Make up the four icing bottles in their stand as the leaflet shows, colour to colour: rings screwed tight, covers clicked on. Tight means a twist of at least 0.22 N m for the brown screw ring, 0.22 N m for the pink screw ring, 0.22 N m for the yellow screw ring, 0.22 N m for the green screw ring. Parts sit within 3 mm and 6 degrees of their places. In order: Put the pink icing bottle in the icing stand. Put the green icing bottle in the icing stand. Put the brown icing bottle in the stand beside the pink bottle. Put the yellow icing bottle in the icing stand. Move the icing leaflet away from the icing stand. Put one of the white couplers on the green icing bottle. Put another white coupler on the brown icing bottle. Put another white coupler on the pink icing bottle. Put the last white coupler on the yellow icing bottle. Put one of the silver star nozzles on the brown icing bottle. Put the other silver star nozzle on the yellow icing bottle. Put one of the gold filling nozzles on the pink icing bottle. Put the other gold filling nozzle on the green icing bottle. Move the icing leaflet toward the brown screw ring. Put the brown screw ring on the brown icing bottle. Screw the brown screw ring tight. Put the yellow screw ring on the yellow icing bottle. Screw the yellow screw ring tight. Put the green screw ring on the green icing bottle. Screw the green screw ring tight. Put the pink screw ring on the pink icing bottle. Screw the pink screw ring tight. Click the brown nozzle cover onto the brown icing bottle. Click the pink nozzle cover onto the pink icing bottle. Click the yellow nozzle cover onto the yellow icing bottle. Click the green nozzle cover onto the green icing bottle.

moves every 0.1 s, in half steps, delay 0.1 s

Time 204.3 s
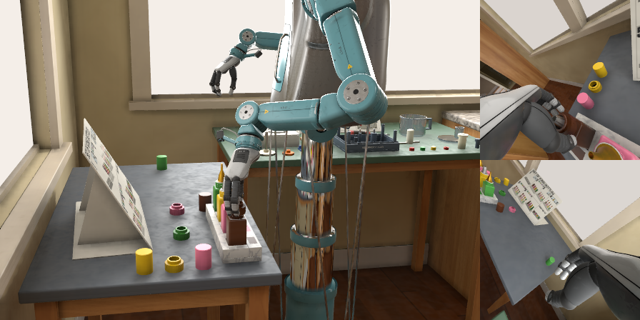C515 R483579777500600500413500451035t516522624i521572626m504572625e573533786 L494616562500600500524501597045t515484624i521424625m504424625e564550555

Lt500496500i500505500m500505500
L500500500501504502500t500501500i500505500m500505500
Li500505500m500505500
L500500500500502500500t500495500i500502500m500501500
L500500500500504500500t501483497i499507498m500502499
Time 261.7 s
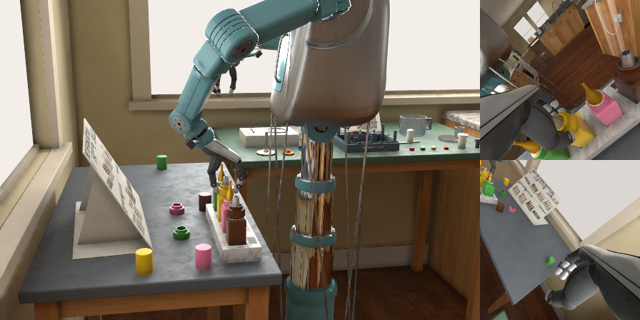C515 R483579777500600500413500451035t516522624i521572626m504572625e573532787 L488618601500600500401500488034t516479624i522430625m503429625e491518563

L500502500500542500500
L500500500498542501500
L498500501498544501500
L498500501500544500500e494512518
L498500501500542500500
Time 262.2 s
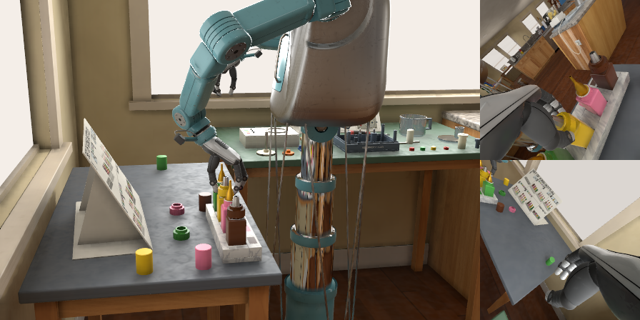C515 R483579777500600500413500451035t516522624i521572626m504572625e573532787 L488618600500600500404500528034t515479624i522430625m503429625e488519569

L500502500500542500500
L500500500500544500500
L500500500500544500500e499510508
L498500501500544500500
L499502498500544500500
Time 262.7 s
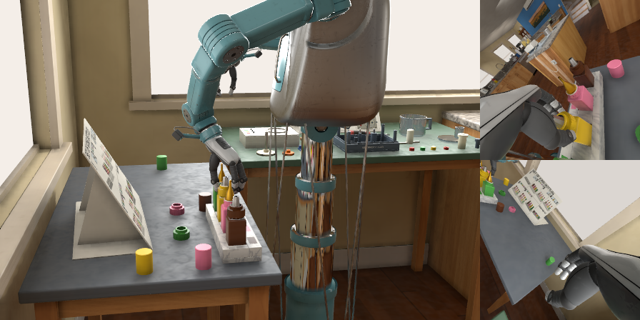C515 R483579777500600500413500451035t516522624i521572626m504572625e573533787 L487618600500600500423500563034t519478625i521430625m503430625e487520572

L497502500498540501500t495474492
L498500501498526501500
hold
Lt492475492m502509497
L500500500500500500500
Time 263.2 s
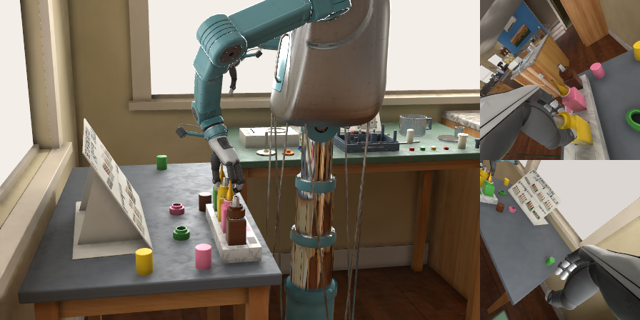C515 R483579777500600500413500451035t516522624i521572626m504572625e573532787 L487618600500600500436500577033t521478624i521429625m503430625e485520575

hold
Lt491475492
hold
Lt490474492
Lt495482496i500513497m501506498
L500500500500504500500t498495499i500504499m500502499
Lt500501500i500499500m500499500e506508495
L500500500500504500500t500501500i500499500m500499500
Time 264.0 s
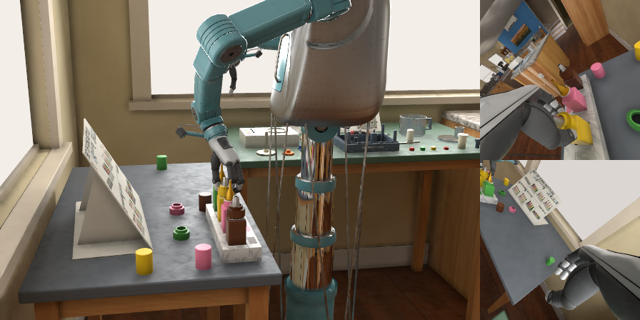C515 R483579777500600500413500451035t516522624i521572626m504572625e573532787 L487618600500600500436500577036t521479624i521428625m504429625e486521574

L500500500500504500500t499502500i500499500m500498500e506510495
L498500501500504500500t499502500i500498500m500498500e505508496
L500494500t498506500i500494500m500494500
L500476500t496508500i500490500m500491500
L500458500i500493500m500493500
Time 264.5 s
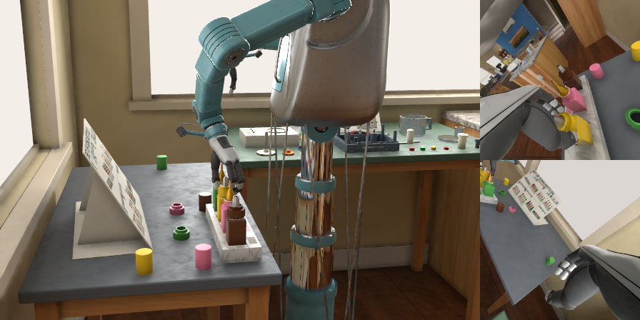C515 R483579777500600500413500451035t516522624i521572626m504572625e573532787 L487616600500600500438500578049t519485625i521421626m504422625e487521572

L500454500500496500500t497503500
L499458498500488500500t498501500
L490466498500472500500
L479472494500456500500t499500500
L468480490499444498500
